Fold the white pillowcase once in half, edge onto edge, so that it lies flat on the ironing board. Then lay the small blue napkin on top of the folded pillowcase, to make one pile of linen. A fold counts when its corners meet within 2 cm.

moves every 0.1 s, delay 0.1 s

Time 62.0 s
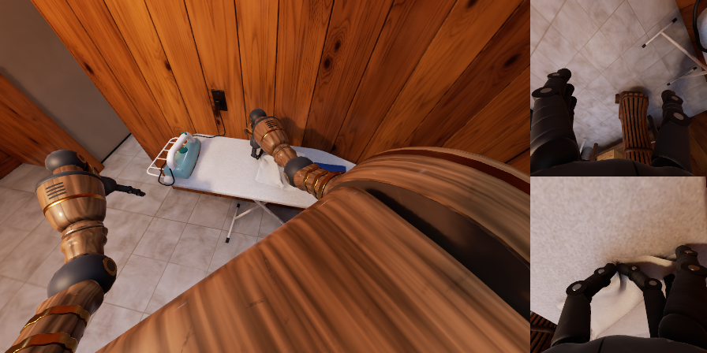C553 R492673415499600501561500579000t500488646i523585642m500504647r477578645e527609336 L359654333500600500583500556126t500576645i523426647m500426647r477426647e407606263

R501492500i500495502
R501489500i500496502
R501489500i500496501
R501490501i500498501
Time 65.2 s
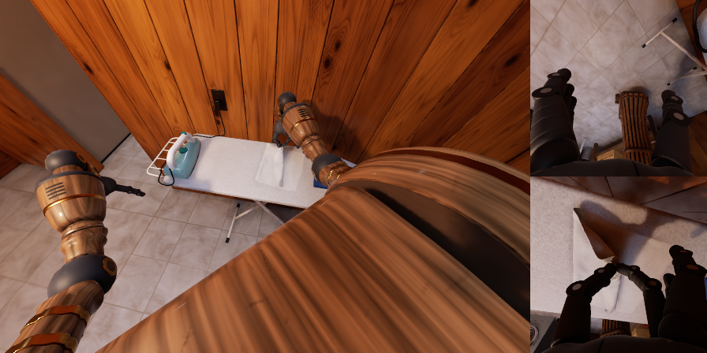C553 R523658420500600500600500509000t500488646i523578645m500504647r477578645e549609339 L359654333500600500583500556126t500576645i523426647m500426647r477426647e407606263

R526511505500516500500
R527516505500516500500
R525518504500515499500
R521518502500512499500 L500499500
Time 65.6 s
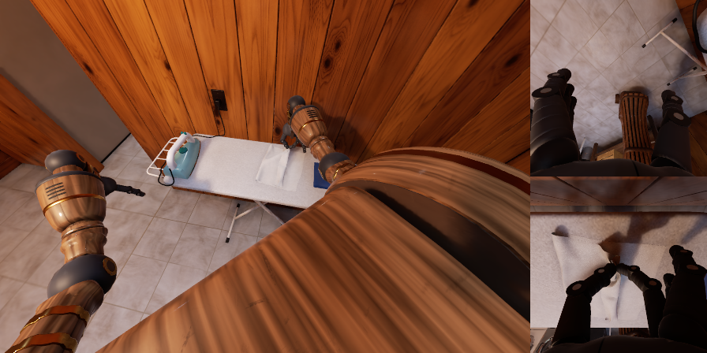C553 R534664422500600499599500486000t500488646i523578645m500504647r477578645e554608339 L359654333500600500583500556126t500576645i523426647m500426647r477426647e407606262

R516516502501508500500m500463473
R512513502501505500500 L501500501
R508509502500503500500
R504504501500502500500
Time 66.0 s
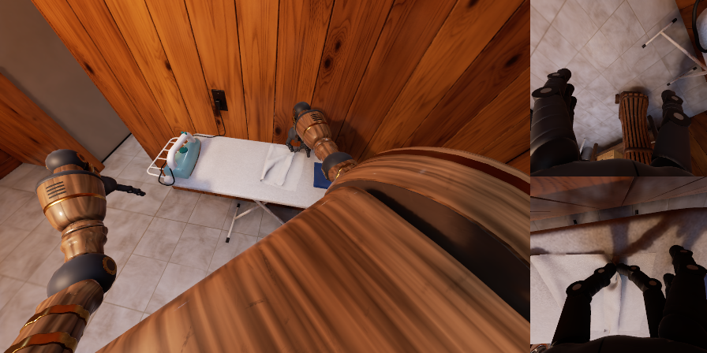C553 R540671423500600500597500474000t500488646i523578645m500504647r477578645e557608339 L359654333500600500583500556126t500576645i523426647m500426647r477426647e407605263

L500499500
L500499499
hold
R499499499 L500500498
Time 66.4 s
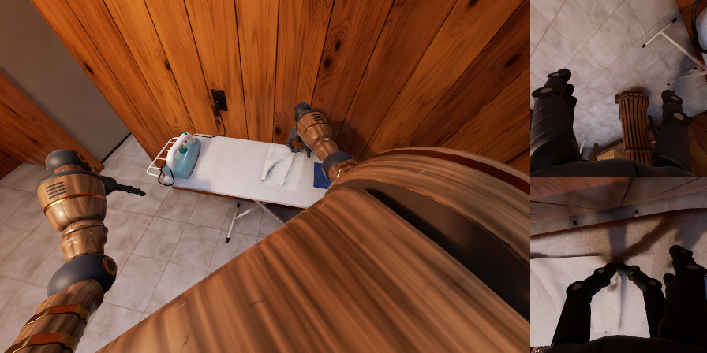C553 R541671423500600500596500473000t500488646i523578645m500504647r477578645e557607339 L360654333500600500583500556126t500576645i523426647m500426647r477426647e407606263

hold
R499500500t500520489i500505497m500474482r500505498
Rt500499497i500514492m500500496r500514492 L500499500
Rt500483499i500518489m500522500r500519489
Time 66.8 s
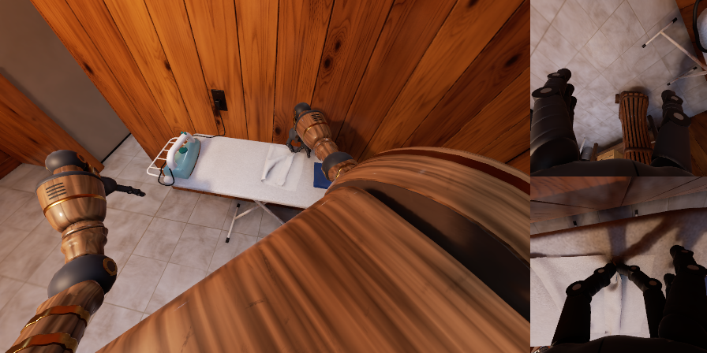C553 R540671423500600500596500473000t500488646i523580644m500504647r477580644e557608339 L359654333500600500583500556126t500576645i523426647m500426647r477426647e407606262

Rt500479499i500518488m500527500 L500499500
Rt500480500i500514490m500527501r500512491
Rt500489500i500507494m500513500r500507494
Rt500496500i500504497m500504500
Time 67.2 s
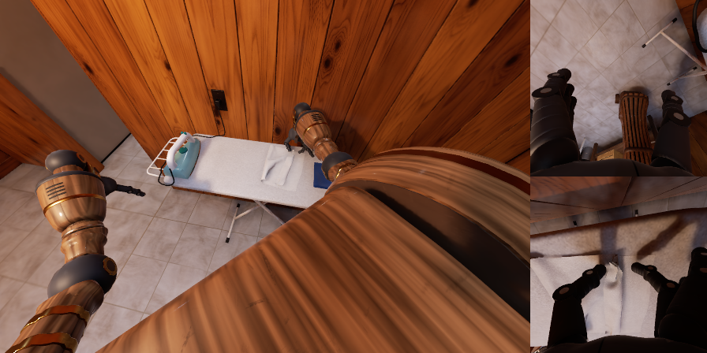C553 R540671423500600500596500473041t500470645i523601631m500529646r477598633e557608339 L359654333500600500583500556126t500576645i523426647m500426647r477426647e407606263

Rr500503497
R501499499500500499500
R501498499499500497500
R500498499499500496500
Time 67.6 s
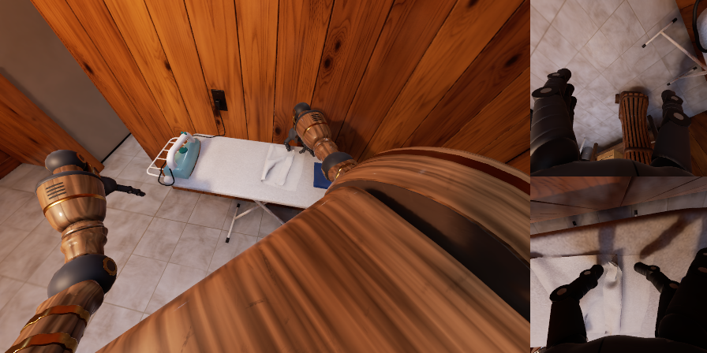C553 R541671423502600500596498473045t500468645i523603629m500531646r477602629e557608339 L359654333500600500583500556126t500576645i523426647m500426647r477426647e407606263

R500498499499500496500
R501499498499499497500
R502498498499499497500 L500499499
R502498498499500496500
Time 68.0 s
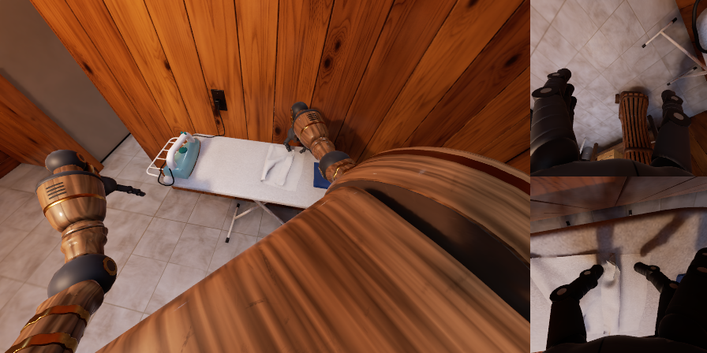C553 R541671422507600498596493474045t500468645i523603629m500531646r477602629e555607339 L360654333500600500583500556126t500576645i523426647m500426647r477426647e407606262

R501499499499500496500 L500499500
R498500500499500496500 L500500500
R498501500499500496500
R500501499499500496500 L499500499
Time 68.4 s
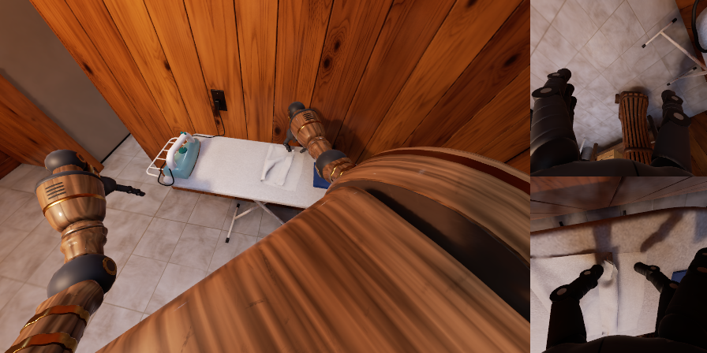C553 R541671422513599496596487474045t500468645i523603629m500531646r477602629e552607340 L359653333500600500583500556126t500576645i523426647m500426647r477426647e407606263

R501500498499500497500
R501499498500500498500
R502499499 L502500500
hold
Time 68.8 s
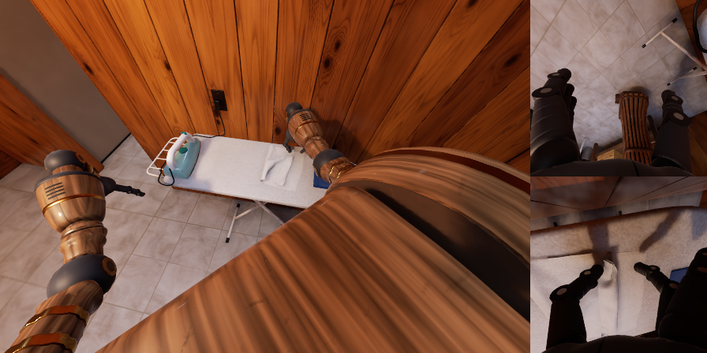C553 R541671422517599496595483474045t500468645i523603629m500531646r477602629e550606341 L359653333500600500583500556126t500576645i523426647m500426647r477426647e407606263

hold
R500500499 L500499500
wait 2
R504500499
R509500497
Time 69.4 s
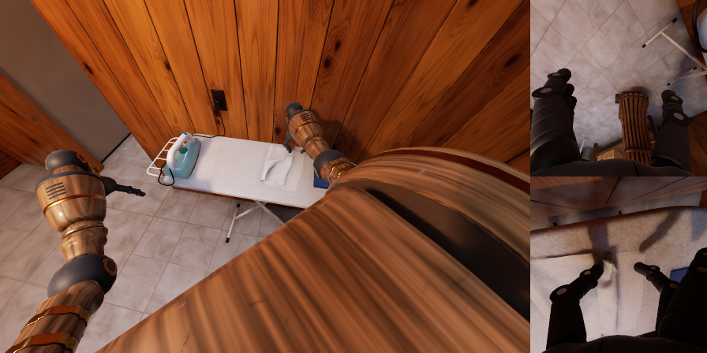C553 R541671421517599496595483474045t500468645i523603629m500531646r477602629e550607340 L359654333500600500583500556126t500576645i523426647m500426647r477426647e407606263

R512500496
R512499497
R511499497
R510500497
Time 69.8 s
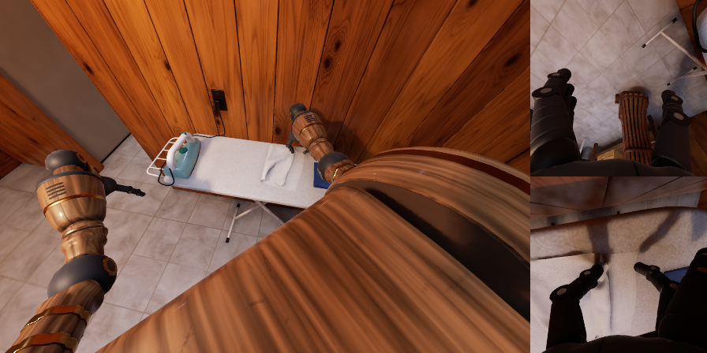C553 R546671420517599496595483474045t500468645i523603629m500531646r477602629e554608339 L359654333500600500583500556126t500576645i523426647m500426647r477426647e407606263

R510500497
R511499496
R511500496
R511500497
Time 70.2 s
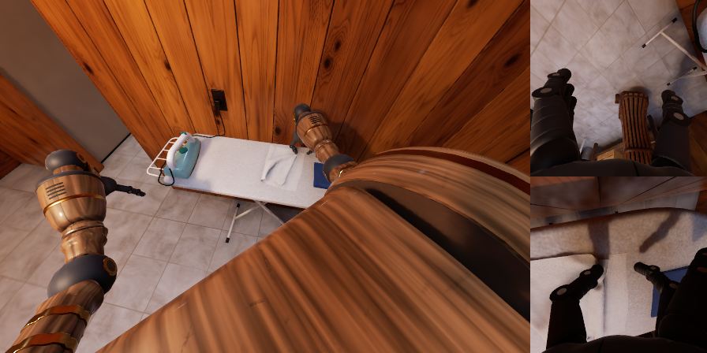C553 R550671419517598496595483474045t500468645i523603629m500531646r477602629e559609337 L360654333500600500583500556126t500576645i523426647m500426647r477426647e407606263

R507499498
hold
hold
hold
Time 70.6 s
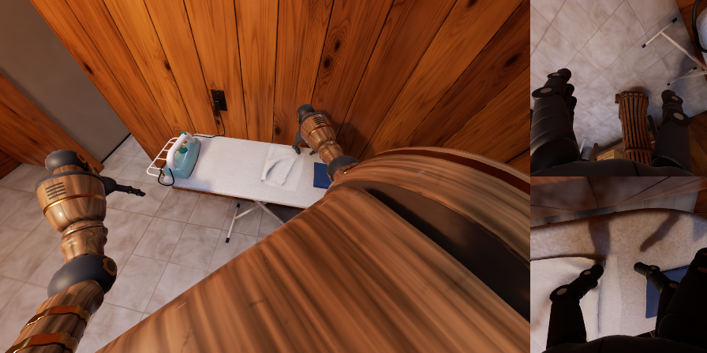C553 R553671418517599496595483474045t500468645i523603629m500531646r477602629e561609337 L359654333500600500583500556126t500576645i523426647m500426647r477426647e407606263

hold
R504500499
R507500498
R508500497
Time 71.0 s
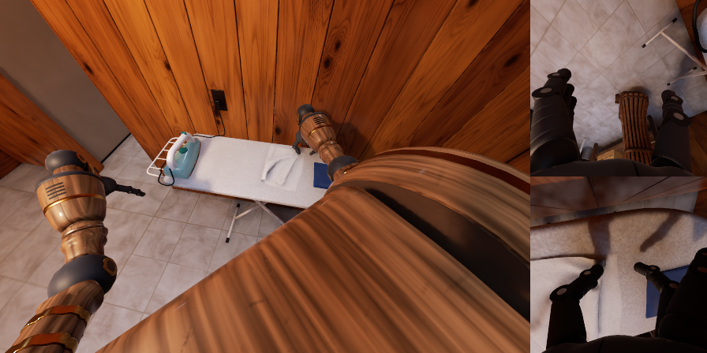C553 R554671418517598496595483474045t500468645i523603629m500531646r477602629e561609337 L359654333500600500583500556126t500576645i523426647m500426647r477426647e407606263

R508500497
R509500498
R508500498
hold
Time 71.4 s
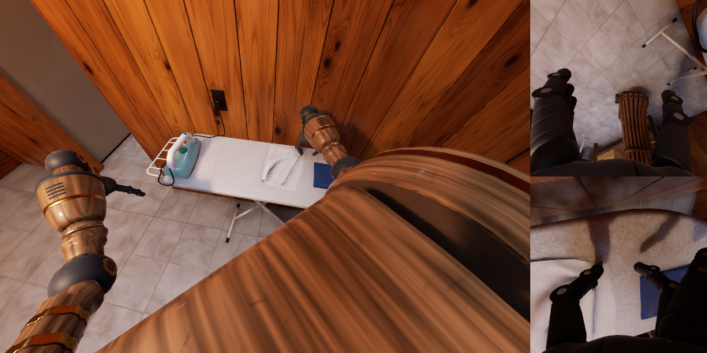C553 R557671417517598496595483474045t500468645i523603629m500531646r477602629e565610336 L359654333500600500583500556126t500576645i523426647m500426647r477426647e407606263

hold
hold
R501499499 L500499499
hold
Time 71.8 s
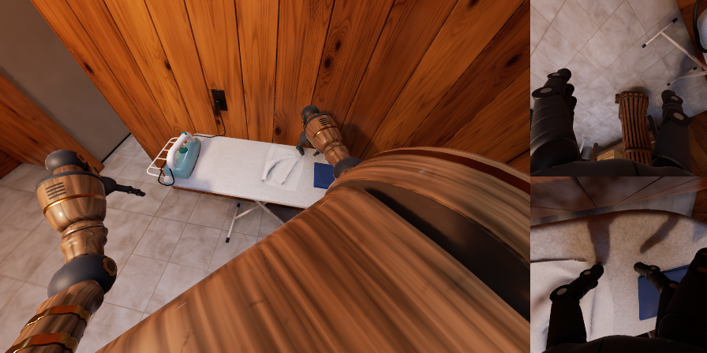C553 R558671417517599496595483474044t500468645i523603629m500531646r477602629e566610335 L359654333500600500583500556126t500576645i523426647m500426647r477426647e407606262

hold
R502500501
hold
hold
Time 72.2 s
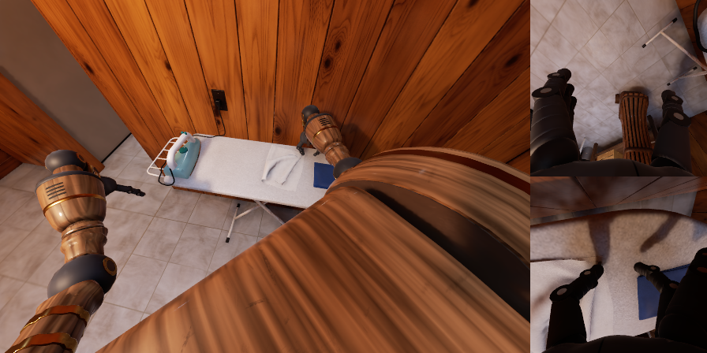C553 R559671417517599496595483474044t500468645i523603629m500531646r477602629e566610335 L359654333500600500583500556126t500576645i523426647m500426647r477426647e407606263

R501500499
hold
R499500500
hold
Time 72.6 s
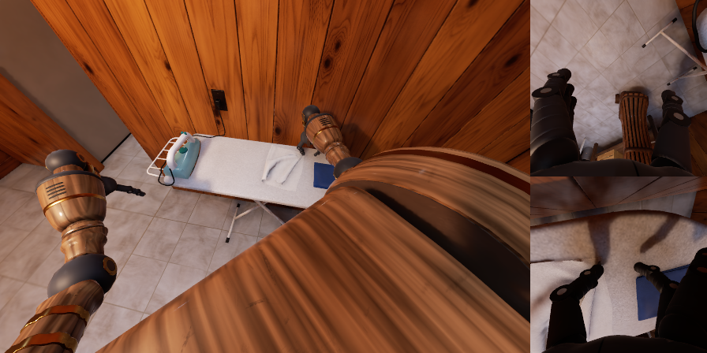C553 R559671417517599496595483474044t500468645i523603629m500531646r477602629e566610335 L359654333500600500583500556126t500576645i523426647m500426647r477426647e407606263

hold
R502499499
R505499499
R506500499
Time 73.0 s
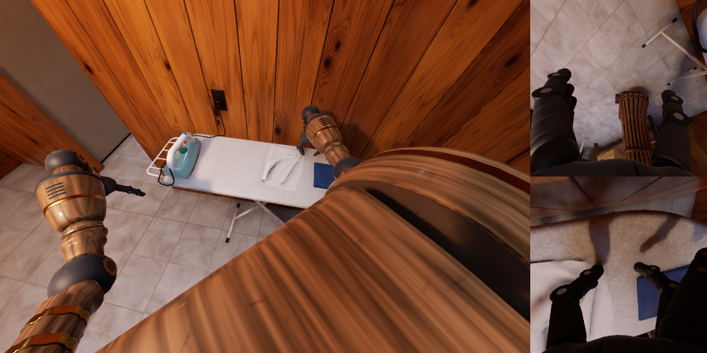C553 R559671417517599496595483474044t500468645i523603629m500531646r477602629e566610335 L359654333500600500583500556126t500576645i523426647m500426647r477426647e407606263

R505500499
hold
R501499500
hold
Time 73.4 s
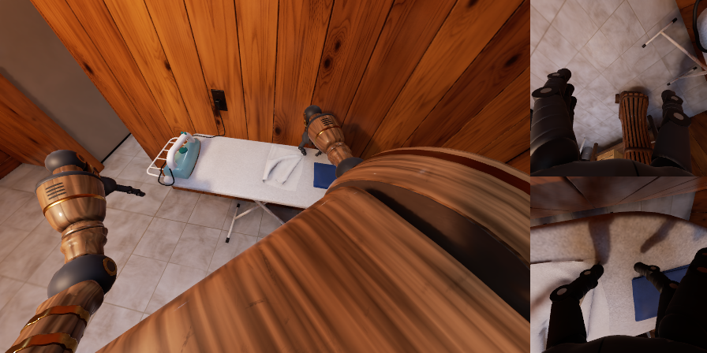C553 R561671416517598496595483474044t500468645i523603629m500531646r477602629e567609335 L359654333500600500583500556126t500576645i523426647m500426647r477426647e407606263

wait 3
R499500499
hold
hold
R499499500
hold
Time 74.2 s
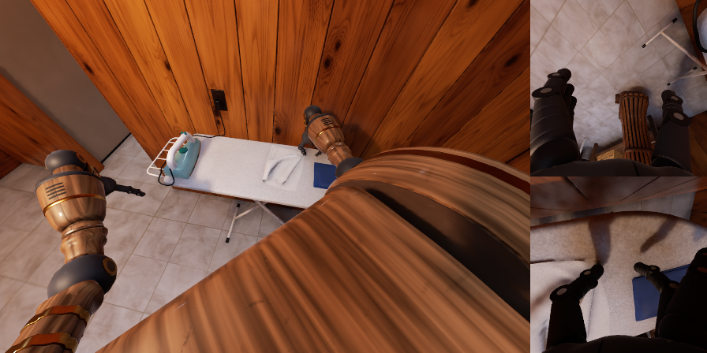C553 R561671416517598496595483474044t500468645i523603629m500531646r477602629e567609335 L359654333500600500583500556126t500576645i523426647m500426647r477426647e407606263

hold
hold
hold
L501499499
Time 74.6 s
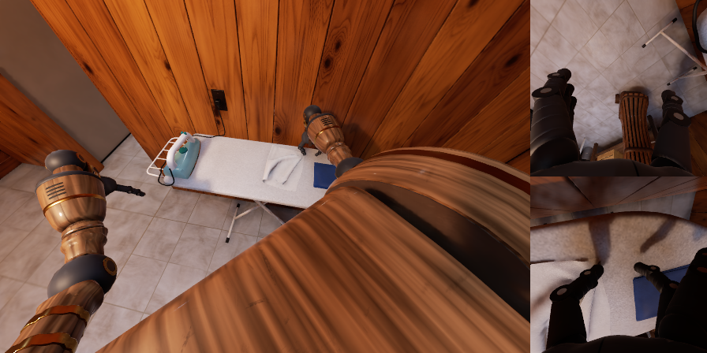C553 R561671416517598495595483474044t500468645i523603629m500531646r477602629e568609335 L360654333500600500583500556126t500576645i523426647m500426647r477426647e407606262

R501499499
R499500500 L499500500
hold
hold
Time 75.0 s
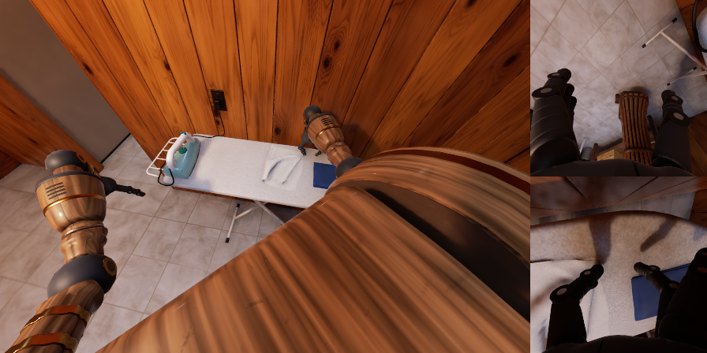C553 R560671416517598496595483475044t500468645i523603629m500531646r477602629e567609335 L359654333500600500583500556126t500576645i523426647m500426647r477426647e407606263

hold
hold
R499488496501500500500
R495478491502500500500
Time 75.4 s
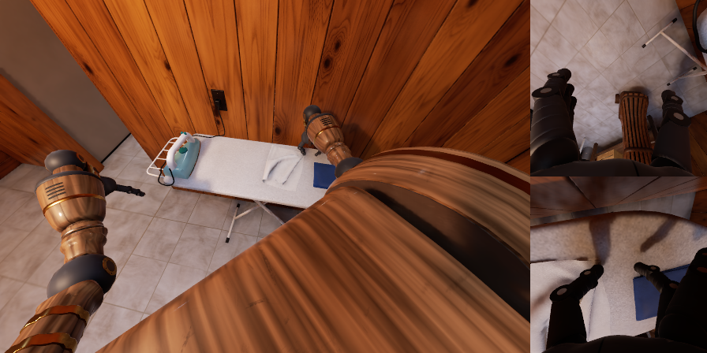C553 R560671417517599496595483475044t500468645i523603629m500531646r477602629e567609335 L359654333500600500583500556126t500576645i523426647m500426647r477426647e407606263

R487475483504500500500
R479476475506500500500
R473480469507500500500
R468484467507500500500
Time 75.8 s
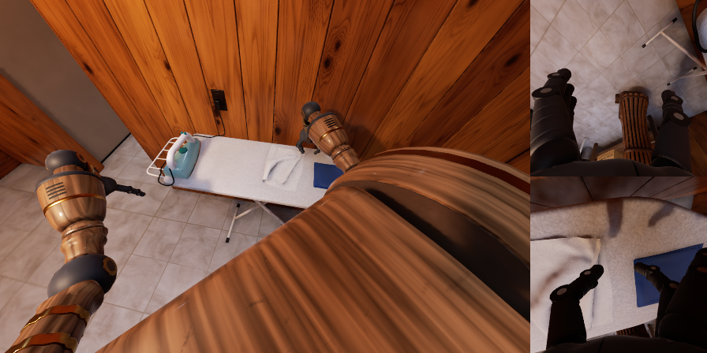C553 R554661410517599502595484474044t500468645i523603629m500531646r477602629e575613329 L359654333500600500583500556126t500576645i523426647m500426647r477426647e407606262

R464491467506500499500
R461499469504500498500 L499500500
R459504470503500498500
R459505470504501498500
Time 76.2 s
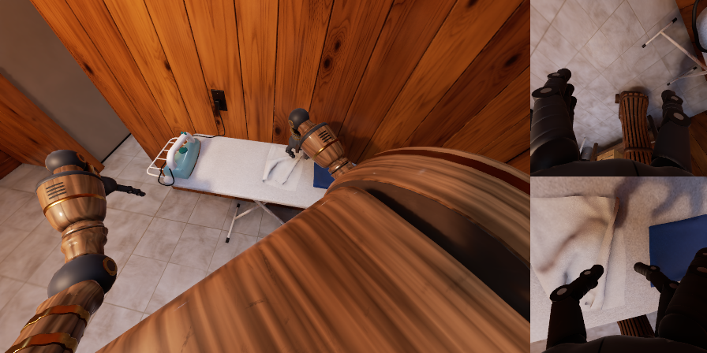C553 R539657396519598512595485472044t500468645i523603629m500531646r477602629e574621320 L359653333500600500583500556126t500576645i523426647m500426647r477426647e407606263

R463504472504501498500
R469503476503500498500
R476503482502500498500
R483503488
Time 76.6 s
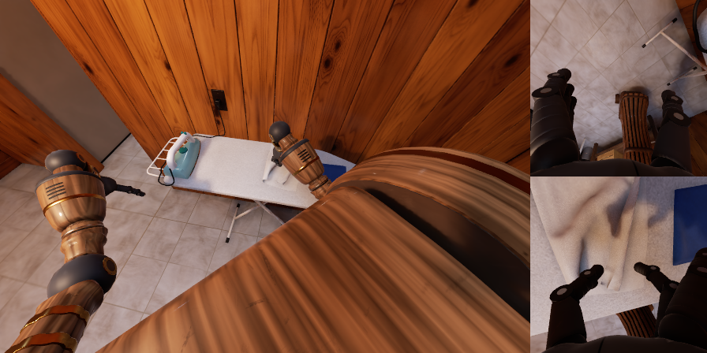C553 R523659384522596517594484471044t500468645i523603629m500531646r477602629e559631310 L359654333500600500583500556126t500576645i523426647m500426647r477426647e407606263

R491501494501500499500
hold
R500500499
hold
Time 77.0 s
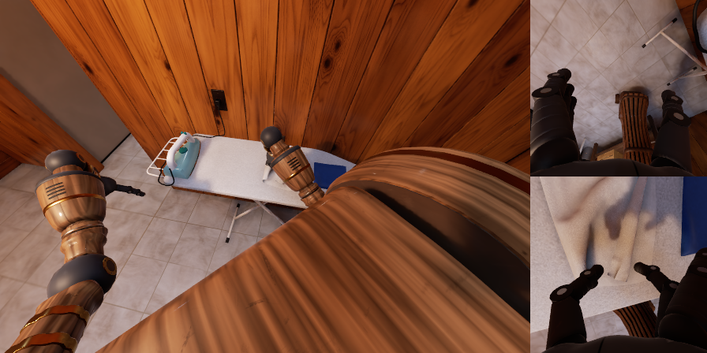C553 R519660381523595519594483470044t500468645i523603629m500531646r477602629e553634306 L359654333500600500583500556126t500576645i523426647m500426647r477426647e407606263

hold
R501505499t500498500m500502500
R502512498t500493500m500506500
R503517497 L501499499
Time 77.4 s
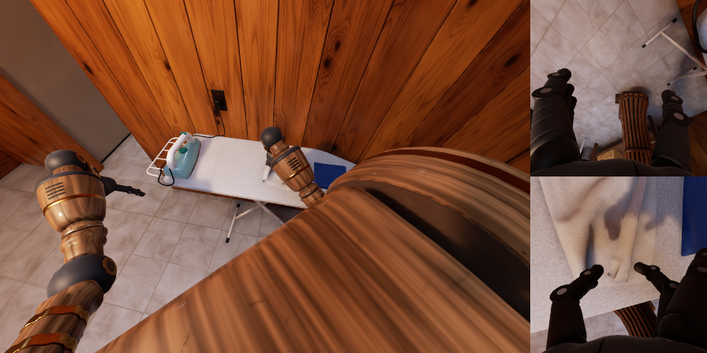C553 R519661381523595519594483470045t500468645i523603629m500531646r477602629e553634305 L359654333500600500583500556126t500576645i523426647m500426647r477426647e407606262

R503518497500500501500
R503516498
R502512499
R501508499
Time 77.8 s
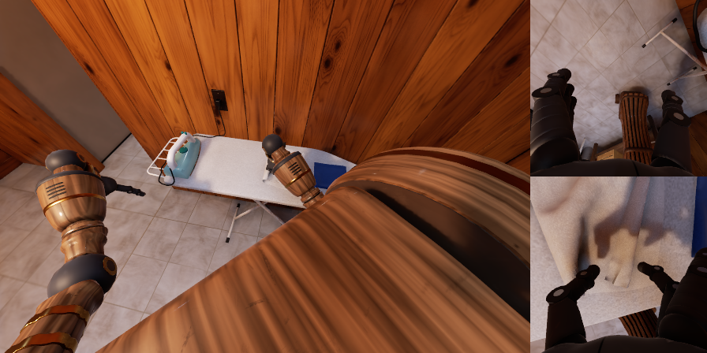C553 R520668380523596518594483470056t500462645i523603629m500536646r477602629e555635302 L359653333500600500583500556126t500576645i523426647m500426647r477426647e407606263

R501505499
R500502499
hold
hold
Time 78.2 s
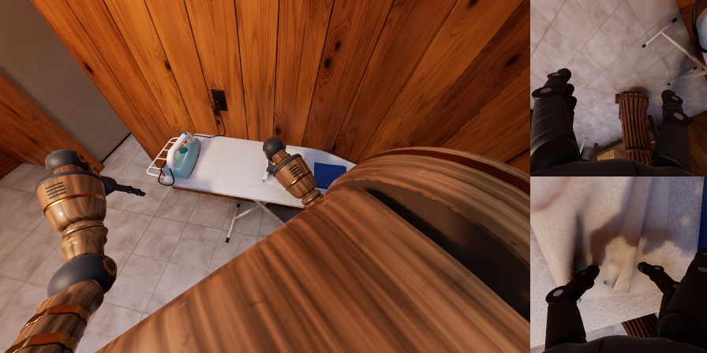C553 R520671380523596518594483470057t500462645i523603629m500536646r477602629e555636301 L359654333500600500583500556126t500576645i523426647m500426647r477426647e407606263

hold
R504500497
R508500494
R511499492
